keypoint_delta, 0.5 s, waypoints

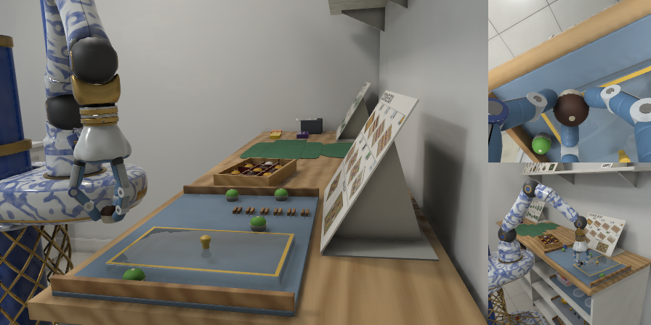R -239 214 712, 1 100 -1, 93 0 36, 29, tips 0 -21 146, 21 12 146, -19 11 147. Base. Camera 307, -1 19 98, 100 4 0

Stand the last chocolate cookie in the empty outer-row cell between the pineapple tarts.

R561495675516500505486500500t500506497i492496497m509495496 B500500500
